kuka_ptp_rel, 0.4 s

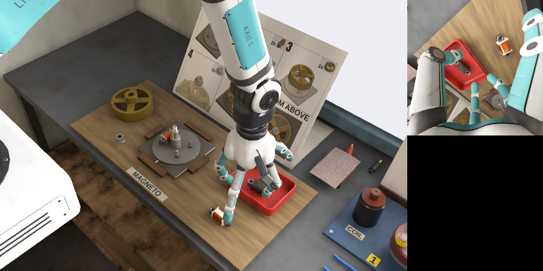R joints 13 52 108 0 19 -105, 522 -106 80, 0 0 -100, -4 100 0, 63, tips 0 -49 147, 106 -34 134, 20 28 147, -20 28 147, -106 -34 133. Torso joints 849. Camera 40 -462 817, 49 50 -71, 70 -71 -1

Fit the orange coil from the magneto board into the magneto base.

PTP_REL {A1 0.88, A2 -2.61, A3 7.72, A4 -0.26, A5 -5.20, A6 0.28}
GRIP(63.0)
